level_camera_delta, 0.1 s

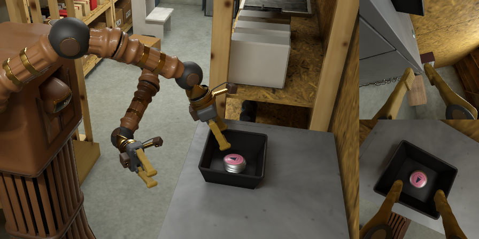R 123 649 906, 47 88 0, -1 0 -100, 74. L -76 745 838, 48 1 -88, 0 -100 0, 24. Camera 1665, 0 55 84, 100 -1 0

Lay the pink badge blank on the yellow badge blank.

R499499500500500500500 L500500500
